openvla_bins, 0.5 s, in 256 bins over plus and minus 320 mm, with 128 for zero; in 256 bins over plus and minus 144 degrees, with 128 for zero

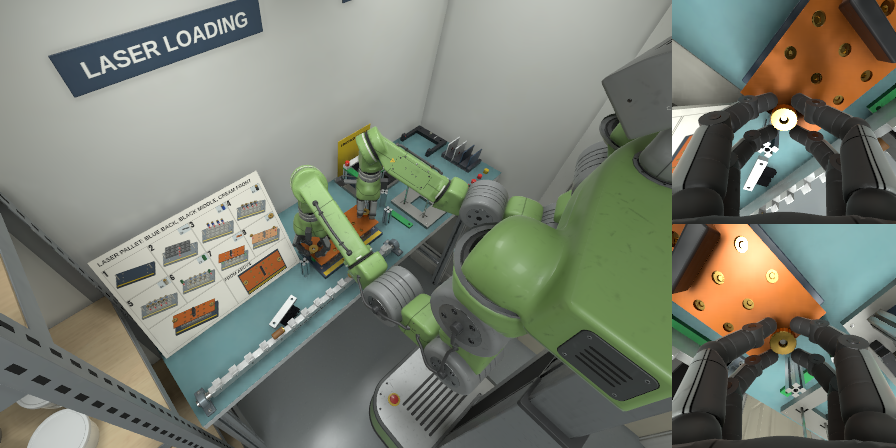R 90 -40 1080, -1 62 78, 3 -78 62, 12, tips 18 -14 147, 18 14 147, -18 15 147, -18 -14 147. L -63 67 992, 0 62 78, 99 11 -8, 12, tips 19 14 146, 18 -14 147, -18 -14 147, -18 14 146. Base. Camera 874, 0 -62 -78

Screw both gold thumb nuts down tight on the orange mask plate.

128 128 128 128 124 122 24 128 128 128 128 128 128 128 128 128 128 128 128 128 128 128 128 128 128 24 128 128 128 128 128 128 128 128 128 128 128 128 128 128 128
